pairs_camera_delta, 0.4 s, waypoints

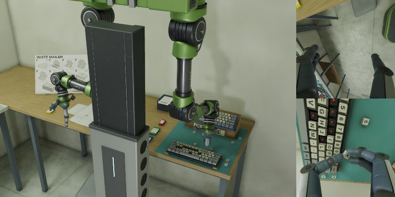R 332 271 1825, 1 86 51, 20 -51 84, 9, tips 0 -13 129, 12 12 131, -12 13 130. L -513 103 1866, -33 76 55, 67 60 -44, 126, tips 0 75 145, 12 -74 147, -12 -74 147. Base. Camera 1933, 0 -89 -47

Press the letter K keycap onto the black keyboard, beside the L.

R: position x=-42 y=+20 z=-39 rotation rx=+0.4 ry=-23.0 rz=-12.2 grip=-9 thumb thumb_x=+0 thumb_y=+2 thumb_z=-1 index index_x=+0 index_y=-2 index_z=-1 middle middle_x=+0 middle_y=-3 middle_z=-1 | L: position x=+0 y=+0 z=+0 rotation rx=+0.0 ry=+0.6 rz=+0.1 | base forward=+0 left=+0 turn_left=+0.0
